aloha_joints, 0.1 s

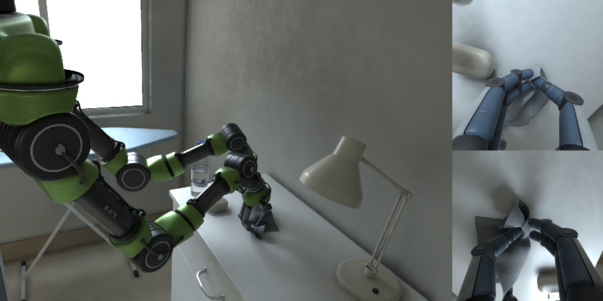R joints -19 26 90 -13 -78 -162, 649 -55 975, 0 0 -100, -100 2 0, 10, tips 0 -18 144, 12 10 146, -12 10 146. L joints -11 34 81 -14 -77 -160, 710 128 997, -1 0 -100, 98 18 -1, 0, tips 0 16 144, 12 1 145, -12 2 145. Torso joints 661. Camera 90 -843 1633, 45 81 -39, 89 -45 8
[-0.189, 0.596, 1.406, -0.243, -1.348, -2.798, 0.00, 0.000, 0.016, 0.144, 0.012, 0.001, 0.145, -0.012, 0.002, 0.145, -0.326, 0.457, 1.570, -0.226, -1.366, -2.821, 0.08, 0.000, -0.018, 0.144, 0.012, 0.010, 0.146, -0.012, 0.010, 0.146, 0.661]

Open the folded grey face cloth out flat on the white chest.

[-0.189, 0.596, 1.407, -0.243, -1.349, -2.798, 0.00, 0.000, 0.013, 0.143, 0.012, 0.002, 0.144, -0.012, 0.005, 0.144, -0.323, 0.469, 1.552, -0.224, -1.358, -2.822, 0.29, 0.000, -0.028, 0.145, 0.012, 0.026, 0.147, -0.012, 0.026, 0.146, 0.661]
